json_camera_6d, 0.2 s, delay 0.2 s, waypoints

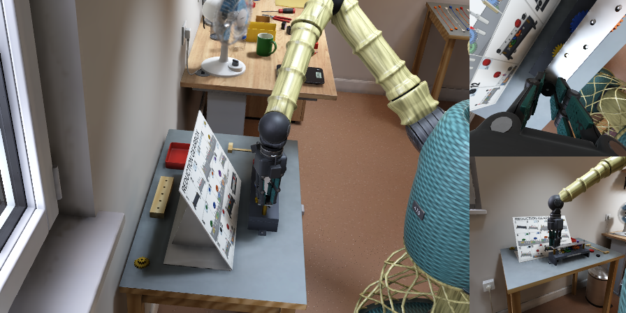R 93 113 1641, -6 83 55, 96 -10 27, 22. Camera 1123, 7 -83 -55
{"arm": {"position": [0.093, 0.113, 1.641], "rotation": [-0.278, -0.543, 0.792, 0.959, -0.102, 0.266], "gripper": 0.022}}

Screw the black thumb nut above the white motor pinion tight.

{"arm": {"position": [0.093, 0.113, 1.641], "rotation": [-0.006, -0.550, 0.835, 0.998, 0.051, 0.041], "gripper": 0.000}}
